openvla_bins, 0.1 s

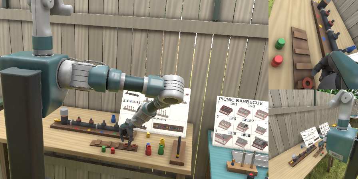R -44 278 1445, -5 95 30, -73 -24 64, 18, tips 15 24 124, 15 71 125, 6 43 74, -10 40 66, -21 39 59. Base. Camera 745, 5 -95 -30

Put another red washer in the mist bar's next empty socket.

128 129 129 128 128 128 47 128 128 128 128 128 128 128 128 128 128 128 128 128 128 128 128 128 128
